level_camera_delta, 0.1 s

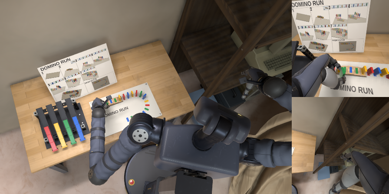R 514 884 447, 0 100 0, 19 0 98, 96, tips 15 -12 123, 21 106 124, 4 106 125, -13 107 122, -28 104 102. L -121 1377 519, 44 86 24, 72 -19 -67, 10, tips 15 -29 124, 16 -64 126, 6 -44 64, -10 -42 56, -22 -42 51. Base. Camera 1470, 8 92 39, 100 -9 0

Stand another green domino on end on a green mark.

R500500500t500500500 L522511538516520493490t501489497i501511496m500500500r500500500l501500500 B500500500
